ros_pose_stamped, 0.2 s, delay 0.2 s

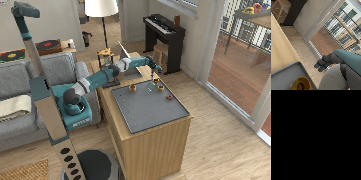R 847 151 112, -1 0 -100, 99 17 -1, 78, tips 15 1 124, 21 93 125, 5 93 125. Base. Camera -37 -1041 1094, 38 69 -62, 86 -51 -4
pose: {position: {x: 0.8469, y: 0.1515, z: 0.1116}, orientation: {x: -0.644, y: -0.765, z: 0.004, w: 0.003}}
gripper: {position: 0.0776}
thumb: {thumb_x: 0.0150, thumb_y: 0.0006, thumb_z: 0.1243}
index: {index_x: 0.0211, index_y: 0.0933, index_z: 0.1254}
middle: {middle_x: 0.0045, middle_y: 0.0932, middle_z: 0.1254}
base: {forward: 0.0000, left: 0.0000, turn_left: 0.000}

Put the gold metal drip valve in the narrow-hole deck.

pose: {position: {x: 0.8491, y: 0.1513, z: 0.0973}, orientation: {x: -0.643, y: -0.766, z: 0.001, w: 0.002}}
gripper: {position: 0.0777}
thumb: {thumb_x: 0.0150, thumb_y: 0.0004, thumb_z: 0.1243}
index: {index_x: 0.0211, index_y: 0.0935, index_z: 0.1254}
middle: {middle_x: 0.0046, middle_y: 0.0934, middle_z: 0.1254}
base: {forward: 0.0002, left: 0.0000, turn_left: 0.000}
